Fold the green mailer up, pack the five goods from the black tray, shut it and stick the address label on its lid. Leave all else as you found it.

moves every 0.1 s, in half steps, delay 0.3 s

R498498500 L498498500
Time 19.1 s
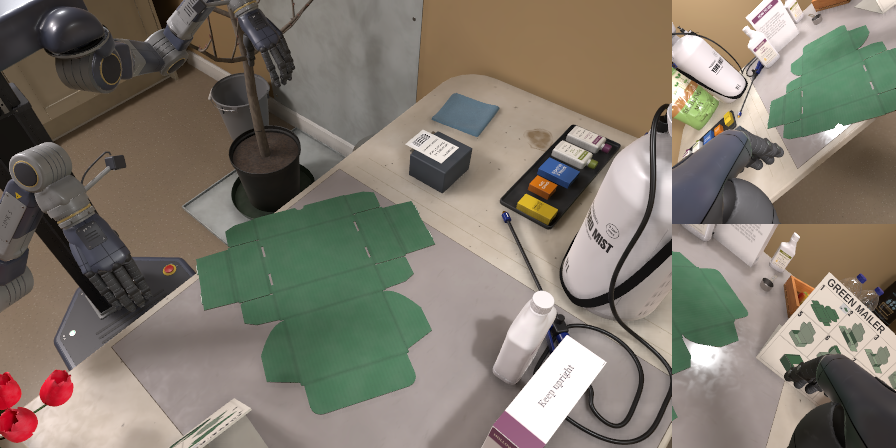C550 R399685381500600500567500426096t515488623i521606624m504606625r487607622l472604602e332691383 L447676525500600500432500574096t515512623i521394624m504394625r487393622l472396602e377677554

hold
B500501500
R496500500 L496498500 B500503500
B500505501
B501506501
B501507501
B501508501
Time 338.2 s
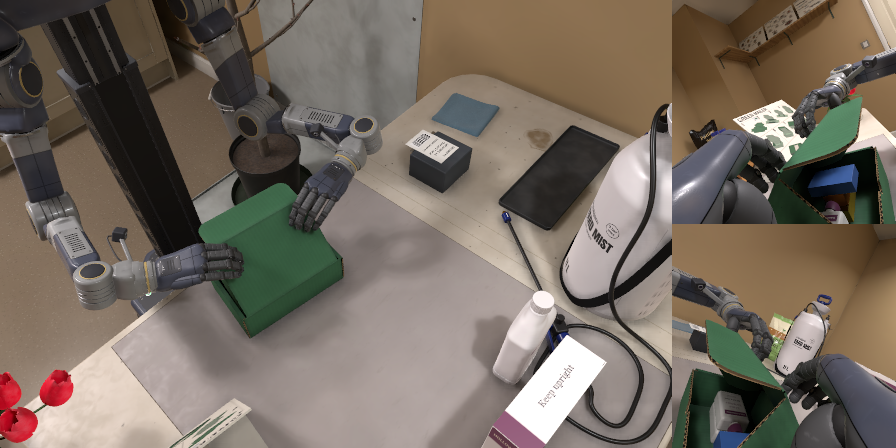C550 R435705401557575534577437510060t516509624i521584626m504584626r487584621l473586609e336700433 L473705430454575454529563572052t514487624i521419626m504421625r487426622l472424609e441696506

R486468496492514528500 L494490500524496476500
R488474498490516530500 L492490498524496476500
R490476502490516530500 L492490500524494476500
R490474502492516530500 L492490500522494476500
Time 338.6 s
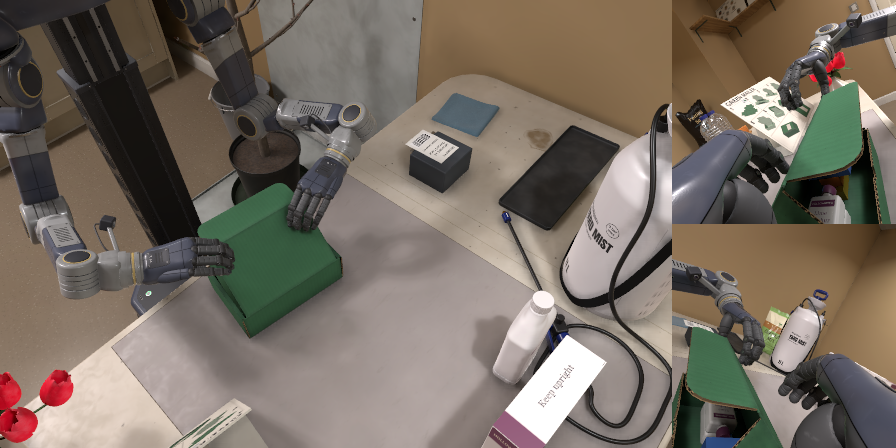C550 R432697397552580530582444508058t516511624i521584626m504584626r487584621l473586609e335698429 L472704431467588467536544582053t514488624i520419626m504421625r487426622l472424609e441695506

R490474506492516530500 L492490500522494476500
R490478514492518528500 L494490502522494476500t500502500i501497500m500495500r500490500l500490500
R494482530492522526500 L496492502514496486500
R498484544492526524500e514486474
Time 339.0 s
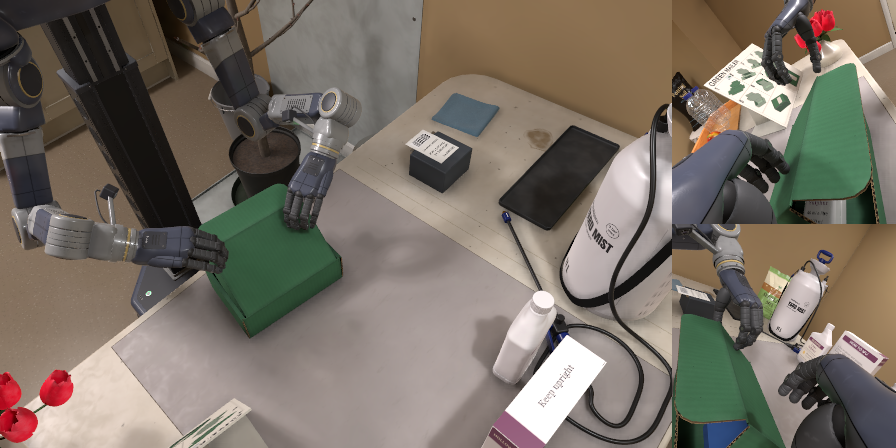C550 R429692397535592518594465500059t515510624i521584626m504584626r487584621l473586609e335696423 L472702431485597482539522590052t515487624i520419626m504421625r487426622l472424609e442695505

R504486552494528522500 Lt500502500
R508492552494530518500 Lr500499500
R522498544494532514500
R534504538496534512500
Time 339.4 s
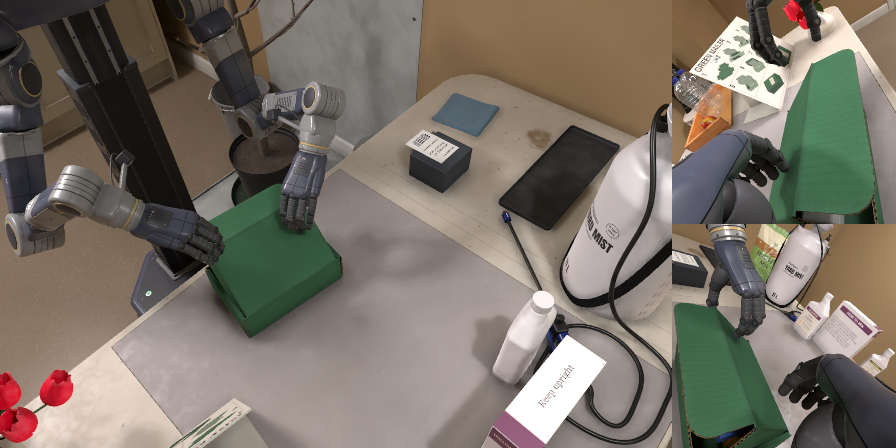C550 R427688402517598508598484486059t515510624i521584626m504584626r487584621l473586609e337692416 L472701431496600492537509592057t514489624i521417626m504417625r487417622l472414609e443694504

R542508534496534510500
R542508532494532508500
R524504520496520504500
R506500508
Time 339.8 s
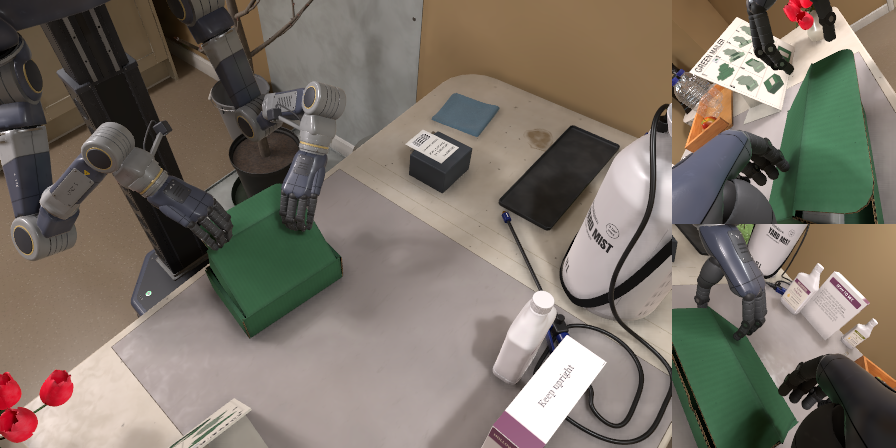C550 R432688411507600501593494463059t515510624i521584626m504584626r487584621l473586609e346690412 L472701431496600492537509592058t515490624i521416626m504416625r487416622l472414609e443694504

hold
hold
R506518506500502498500
R514536510498504498500
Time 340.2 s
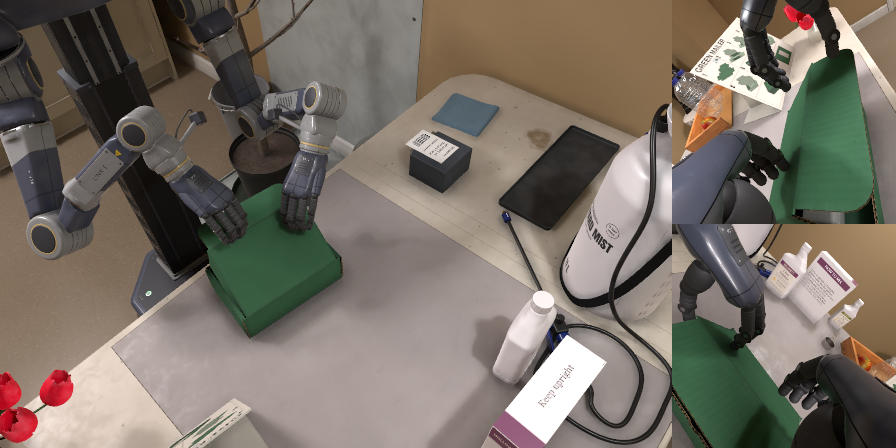C550 R437689415503600498586497449059t515510624i521584626m504584626r487584621l473586609e355687411 L472701431496600492537509592059t515490624i521416626m504416625r487416622l472414609e443694504

R510540508496504496500
R504540500496502494500e470520522 L498500502
R502540494496500492500 L496502504502500498500
R502540488494500490500t501502500 L494504506
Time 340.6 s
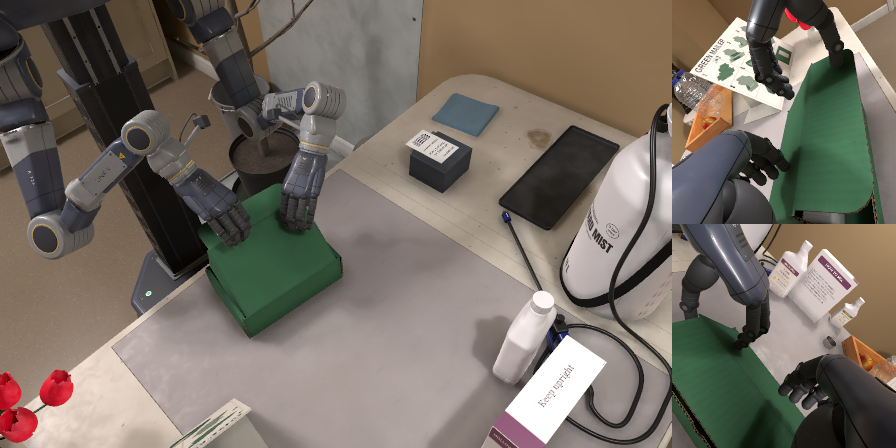C550 R439693416504600498585496448059t515510624i521584626m504584626r487584621l473586609e354689413 L472701431496600492537509592058t515490624i521416626m504416625r487416622l472414609e443694504

R504538484490500484500 L492506506504500498500
R506536484488500480500t501504500 L492508508506500498500
R498536494486500478500 L488514512508500496500
R490534508486500476500t501504500 L486520514510500496500
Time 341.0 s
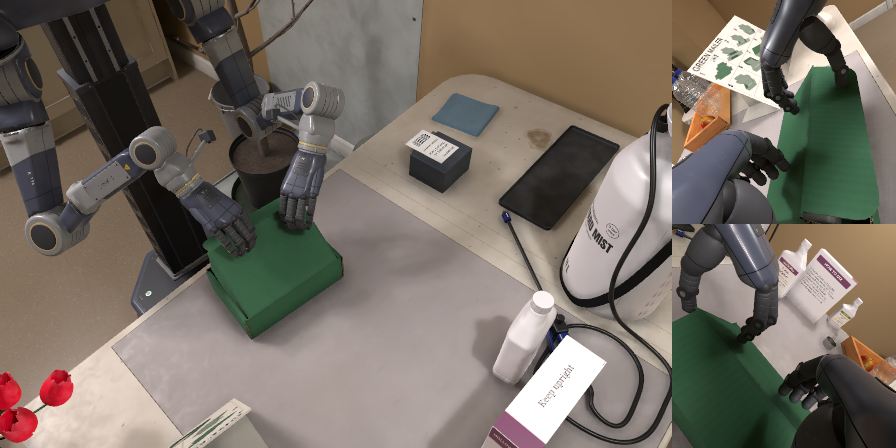C550 R440701415509599494584489447062t515507624i521584626m504584626r487584621l473586609e347694419 L471701432497600493537508592058t515490624i521416626m504416625r487416622l472414609e442694504

R490524516488498480500 L488518514
R496512512490500484500e512506694 L492514510502500498500
R500508506492502486500e524488660 L496516508
R494514506492502490500e510480610 L496516508
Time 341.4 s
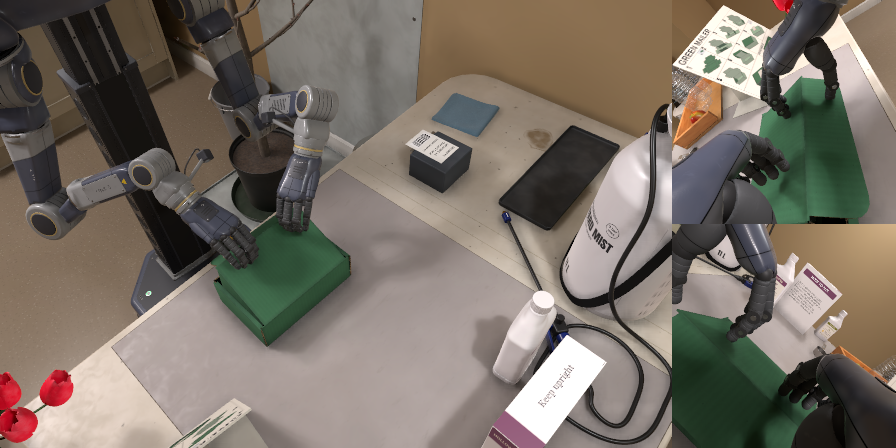C550 R440709413524596485581472449060t515509624i521584626m504584626r487584621l473586609e336702441 L469705434499600499538501593058t515490624i521416626m504416625r487416622l472414609e441695505

R492514504494500494500e500484560 L496510504
Rt501503501
R496502498
hold
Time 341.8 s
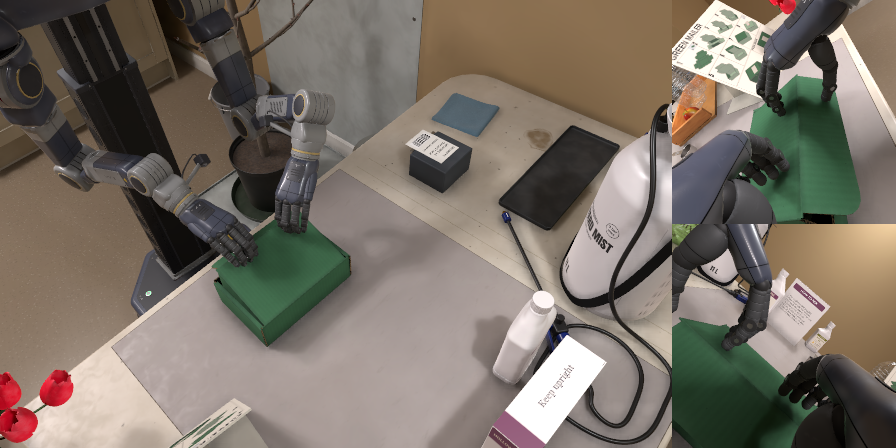C550 R440711415533592479578461451059t515510624i521584626m504584626r487584621l473586609e338700474 L468708436500600500538500593059t515490624i521416626m504416625r487416622l472414609e438697508

Rt499501500
hold
R498492502 L500486500
R496472508500500500500 L500452500
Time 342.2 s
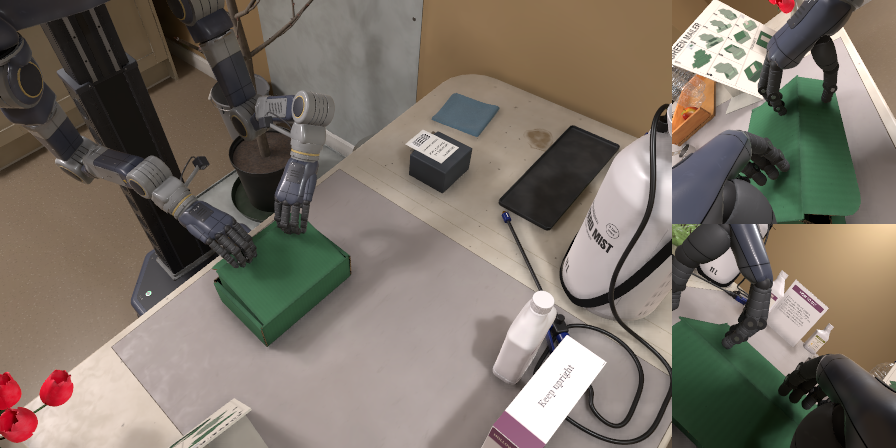C550 R439712415534591478578460452058t516511625i521584626m504584626r487584621l473586609e338700477 L468709436500600500538500593058t515490624i521416626m504416625r487416622l472414609e438697508

R498458512502498502500t498500500 L504438494
R506466512504496504500t499500499e498518424 L512462484
R506488510504496508500e482520372 L522490478502500500500
R508492508504496510500t500499499e482508328 L526500474
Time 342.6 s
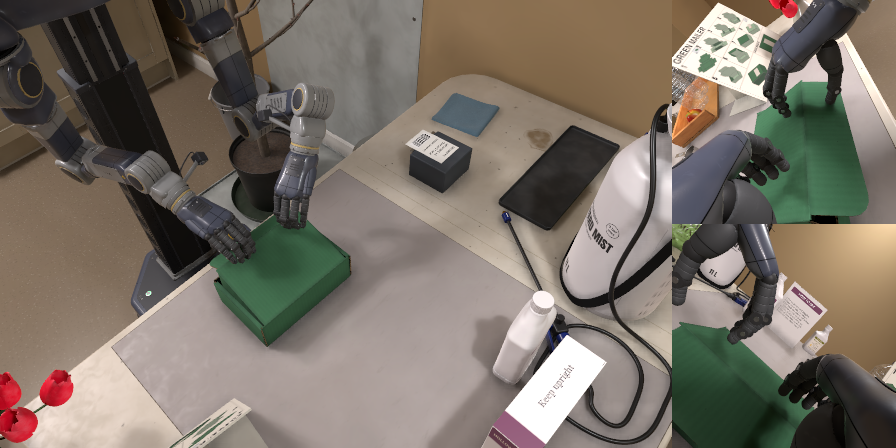C550 R439708416534592479578460452058t515511625i521584626m504584626r487584621l473586609e338700476 L468702436500600500538500593058t515490624i521416626m504416625r487416622l472414609e440696506

R514482508504496508500e504492340 L524500474502500498500
R516478508506496508500e526480376 L528502470
R526470516508492512500e554470382 L546508456502500498500
R536462520510490518500t501500501e580456382 L564516442504500498500
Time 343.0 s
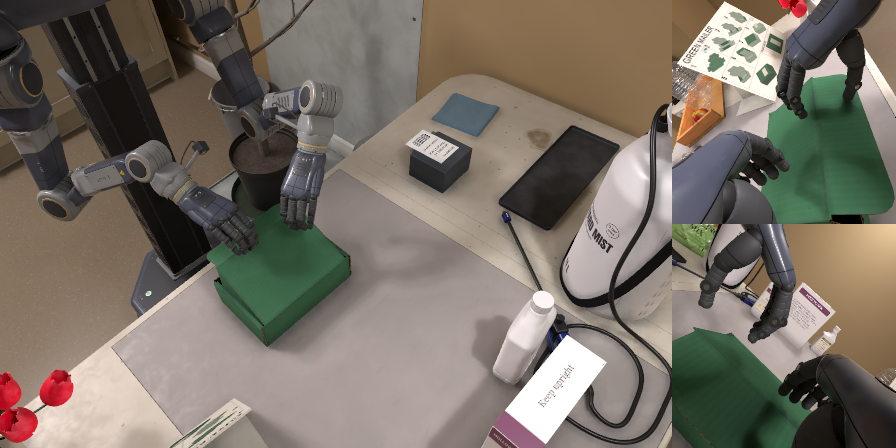C550 R441705418529594482582466453059t514510624i521584626m504584626r487584621l473586609e336703451 L473700431500600501538499593058t515490624i521416626m504416625r487416622l472414609e445692501

R540458522512490520500e594446400 L570526434
R538462520510490518500 L566536438502500498500
R520476514506494510500 L546552454
R504490508 L526564472
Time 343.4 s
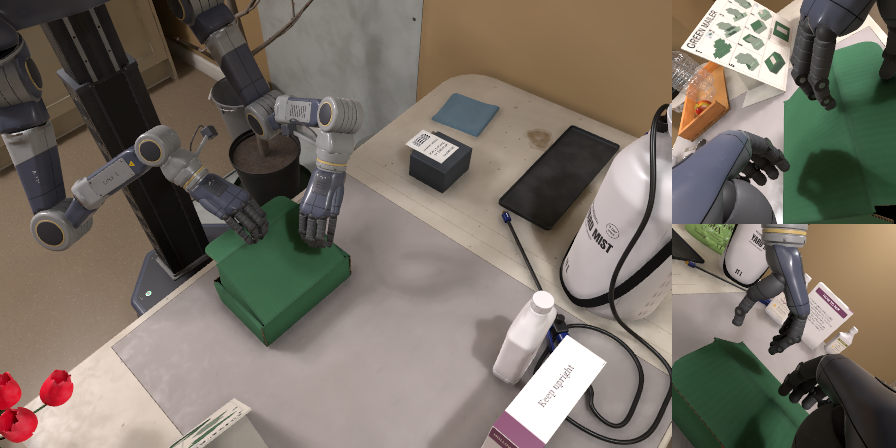C550 R447698421519598490587479456059t514510624i521584626m504584626r487584621l473586609e347696424 L484702420501600504538496592058t515490624i521416626m504416625r487416622l472414609e452685494

L508562492
L500552504
L494544508
L492534506
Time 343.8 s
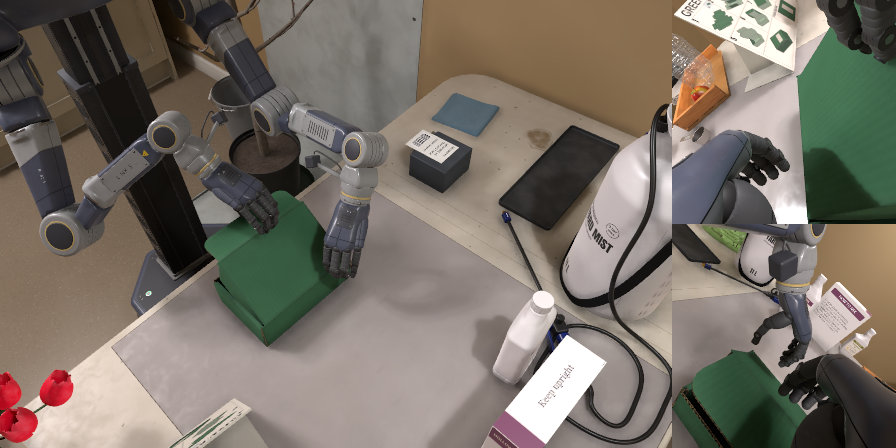C550 R451694424513599494590486458059t515510625i521584626m504584626r487584621l473586609e359689415 L494715411501600505538495592058t515490624i521416626m504416625r487416622l472414609e457677488

L494518504t501500500
hold
Lt501499500
hold
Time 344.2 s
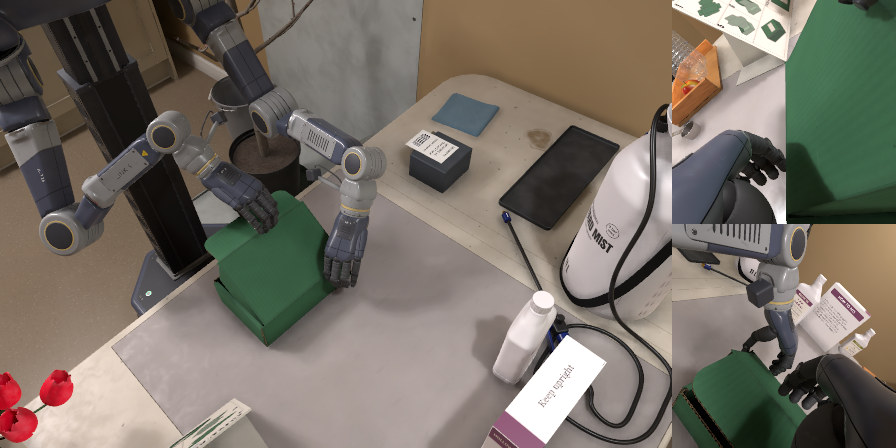C550 R451694424513599494590486458059t515510625i521584626m504584626r487584621l473586609e358689415 L493723412502600505538495592060t514491624i521416626m504416625r487416622l472414609e456680490

R502498500
R512496504500500502500t500500499
R522498506 Lt501498500
R518510506500500502500 Lt502498500
R510520506500500500500
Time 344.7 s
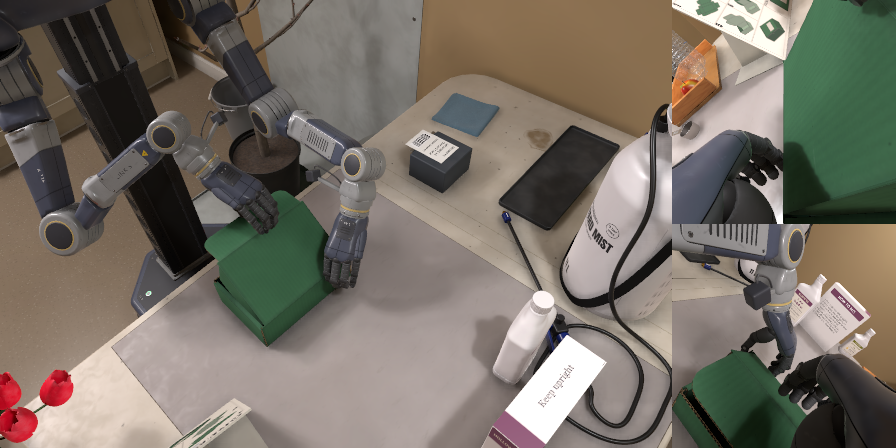C550 R451694424513599494590486458059t515510625i521584626m504584626r487584621l473586609e359689415 L493724412502600505538495592060t514491624i521416626m504416625r487416622l472414609e455680490

R504528504498500496500t500500501
R502534500496500492500
R504536496496500490500 Lt501498500
R506534490496500490500t500503500
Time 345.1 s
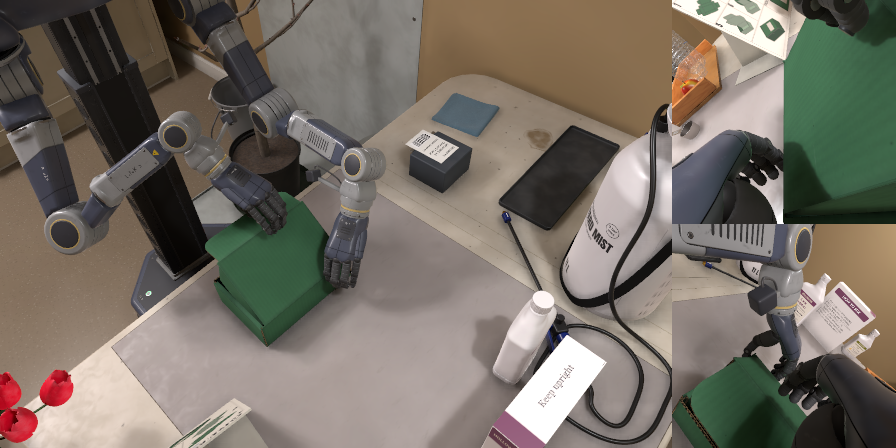C550 R455696425511599495590488458060t515509624i521584626m504584626r487584621l473586609e362688414 L493724412502600505538495592059t515491624i521416626m504416625r487416622l472414609e455680490

R510532486496500492500t500504500
R512526484496500492500t499505500 Lt501498500
R514518484498500492500t499507500
R514510486498500494500t499508500
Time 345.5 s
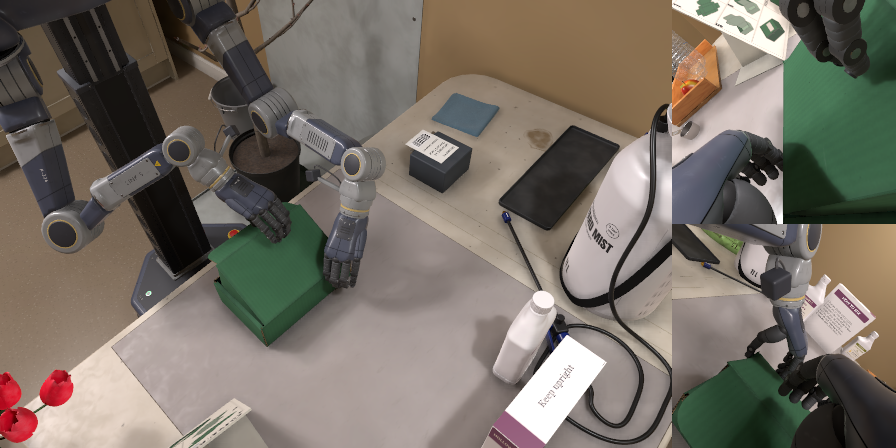C550 R457703424517598492589481459063t515506625i521584626m504584626r487584621l473586609e356692419 L493724412502600505538495592059t515491624i521416626m504416625r487416622l472414609e455680490

R508504490t499509500
Rt499510500
Rt498509500 Li501501500
hold
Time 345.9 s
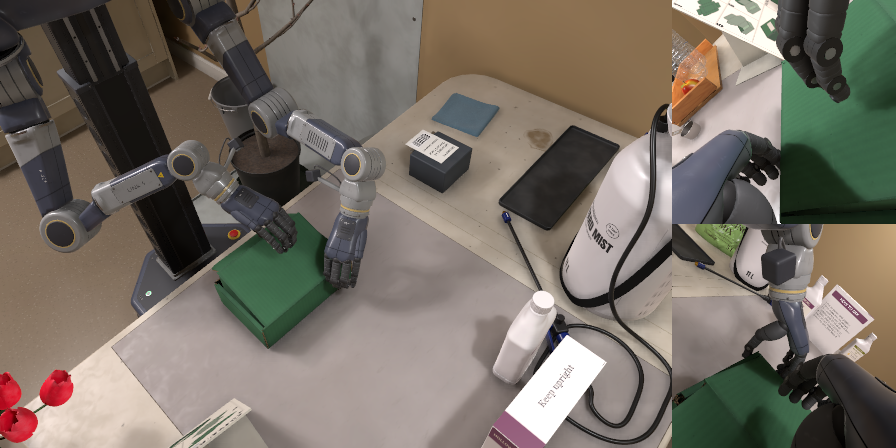C550 R460708421521597490588477459064t516505624i521584626m504584626r487584621l473586609e354694420 L493724412502600504538495593059t515490624i521415626m504416625r487416622l472414609e455680490

R498492502t498501500i500506500m500505500r500506500l500504499 Li501502500
R496464510500504502500t498490501i500514500m500514500r500513500l500510497e520486482
R492438518502508504500t499486501i500514501m500517500r500518500l500513495e538476474
R484434526504510506500t500483499e542476480 Lt500499500
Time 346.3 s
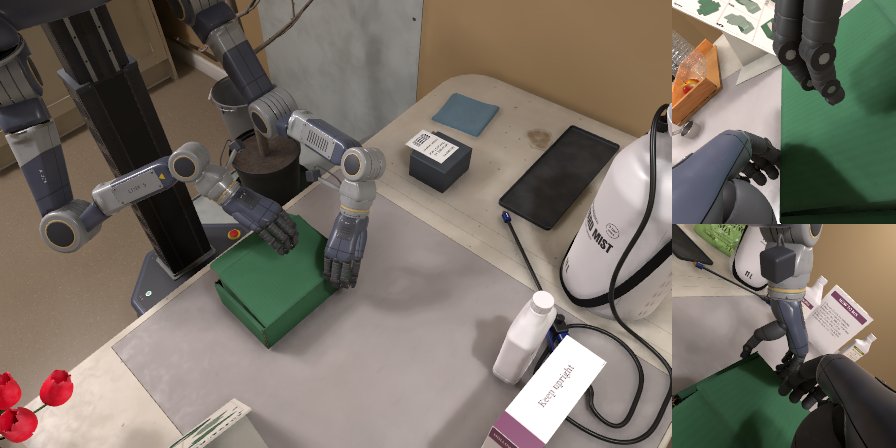C550 R460708420521597490588476459060t515510625i521584626m504584626r487584621l473586609e354694420 L493724412502600504538495593059t515490624i521415626m504416625r487416622l472414609e455680490

R478448528504512506500t501488497i500506499l500506497e538480488
R472478528504514508500t501494498
R472506522502512508500
R480530514502506504500t501500501
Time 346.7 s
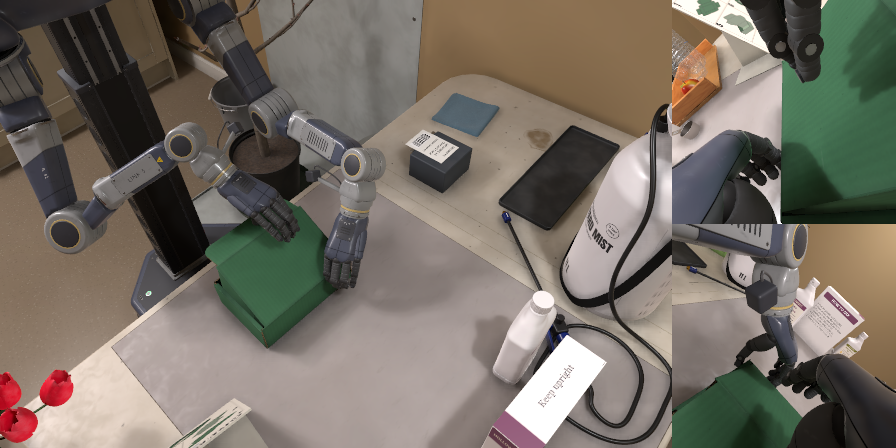C550 R458698423518598491586479454088t514497625i521599626m504600626r487601622l472598605e360690417 L493724412502600505538495592059t516490624i521416625m504416625r487416622l472414609e455680490

R490540506 Lt499499500
R496528502
hold
Li500502499
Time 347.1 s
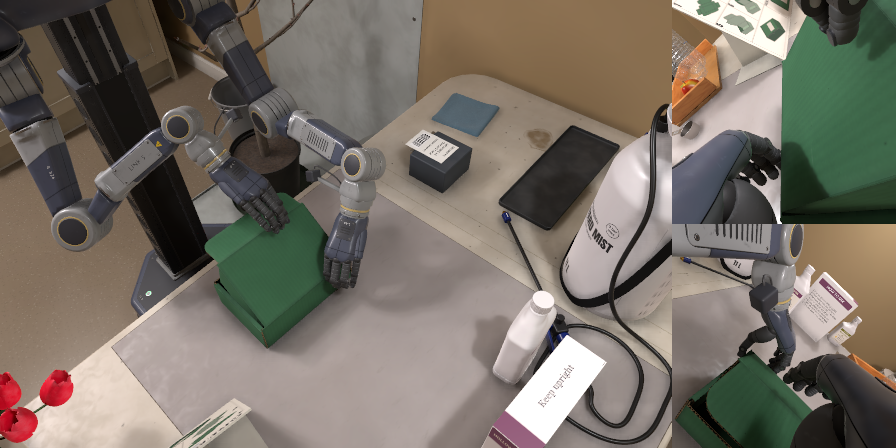C550 R453698428513599491583484447096t515491624i521602625m504602626r487603621l472601604e362690418 L493724412502600505538495592059t516490624i521416625m504416625r487416622l472414609e455680490

hold
R500498498500500502500
R504496492506502512500 Li500501500
R510496488512502520500 Lt501500500
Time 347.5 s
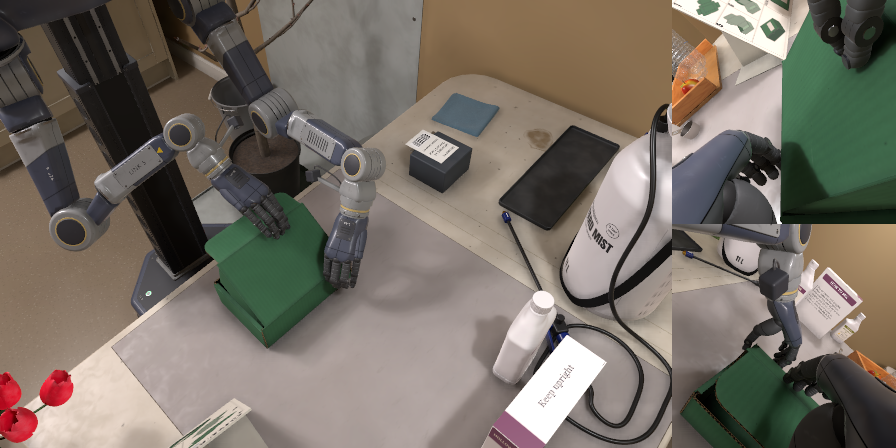C550 R453701428513599492583484447096t515492624i521603625m504602626r487603621l472601604e360692420 L493724412502600505538495593058t515490624i521416625m504416625r487416622l472414609e455680490

R514498490512500516500 Lt501500500
R512502490
R508506490496500492500 Li500500501
R506510490488500484500
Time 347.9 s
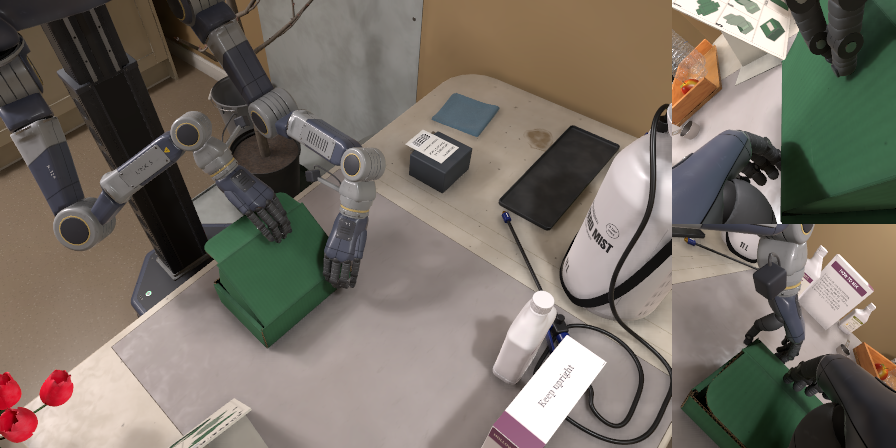C550 R455701426504600497584496446096t515492624i521603625m504602626r487603621l472601604e365689417 L493724412502600505538495592058t515490624i521417625m504416625r487416622l472414609e455680490

R506516492488500482500
R508518494490500484500t499504501
R508516494490500484500t499505502
R506514494492500486500t499507502e478510508
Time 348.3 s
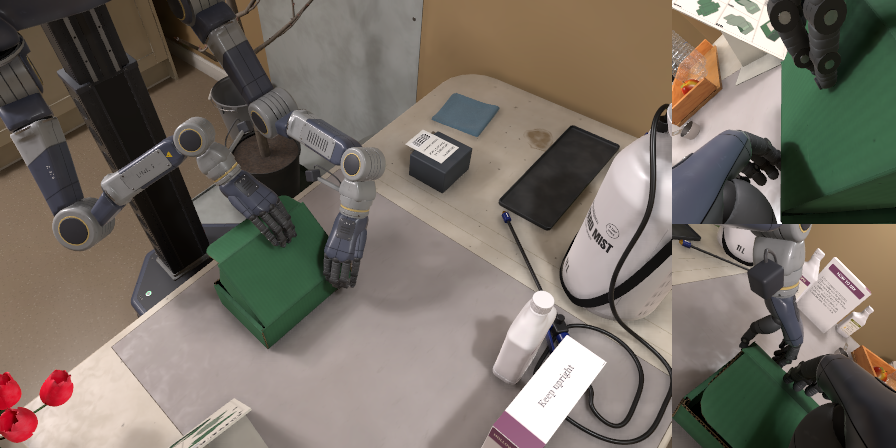C550 R457703424509599494583489446096t516488623i521603625m504602626r487603621l472601604e364689418 L493724412502600505538495592059t515490624i520416626m504416625r487416622l472414609e455680490

R504508496t500508502 Li501501500
Rt500505502i500497501r500497500
R500500500t501509503i500494502m500498500r500493500l500496502
Rt501511503i500492502m500497500 Lt499500500i501500500
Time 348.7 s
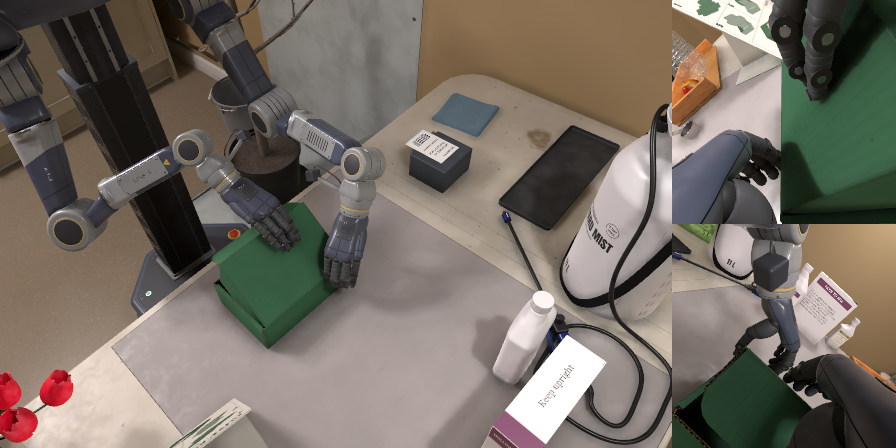C550 R459706423519597488582477447096t514488623i521603625m504602626r487603621l472601604e358693421 L493724412502600505538495593059t515490624i520416626m504416625r487416622l472414609e455680490

R500502498t501507502i500495501m500499500
R504510492498500498500t501505502i500497501
R510518486t501504502m500501500 Li501500500
R512522484t500503501i500498500
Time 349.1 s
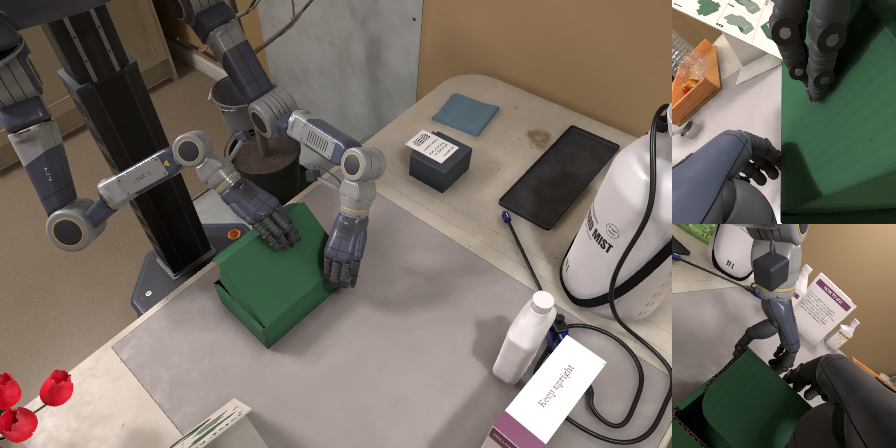C550 R459706423520597487582477447096t514489623i521601626m504600625r487597621l472598606e358693421 L493724412502600505538495593059t515490624i521416626m504416625r487416622l472414609e455680490

R514522486500498498500
R514522486t498507502i500496501m500499500
R512522486500500502500t498510503
R512518484i500498500
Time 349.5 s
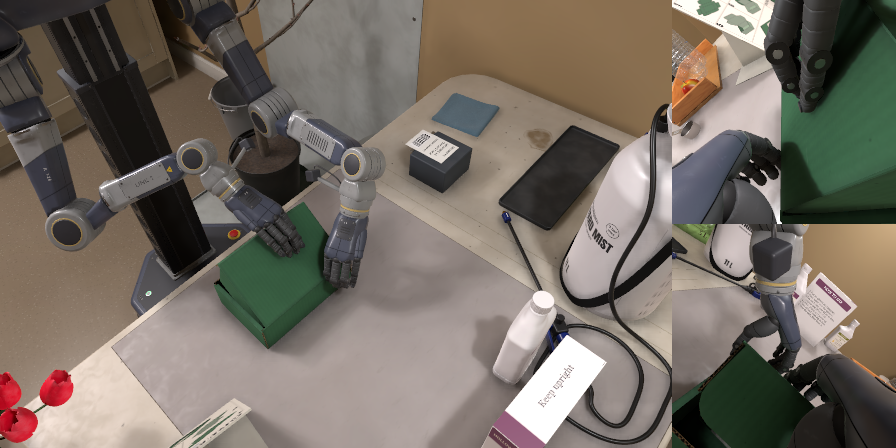C550 R461709420521597486581475448096t516487623i521601626m504601625r487596621l472597606e357693421 L493724412502600505538495593059t515490624i521416626m504416625r487416622l472414609e455680490

R510516486502500504500t498508502
R504512492504500504500i500498500 Li501501499
hold
hold
